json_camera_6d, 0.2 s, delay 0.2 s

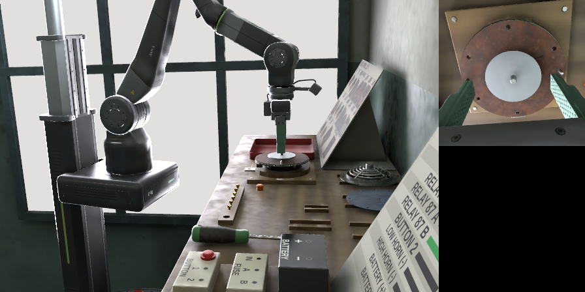R 162 -5 1274, 3 97 23, -16 23 -96, 88. Base. Camera 378, -4 -97 -23
{"arm": {"position": [0.162, -0.005, 1.274], "rotation": [0.987, 0.002, -0.159, -0.156, 0.228, -0.961], "gripper": 0.088}, "base": [0.000, 0.000, 0.000]}

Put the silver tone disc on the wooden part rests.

{"arm": {"position": [0.162, -0.003, 1.273], "rotation": [0.987, 0.001, -0.160, -0.156, 0.233, -0.960], "gripper": 0.088}, "base": [0.000, 0.000, 0.000]}
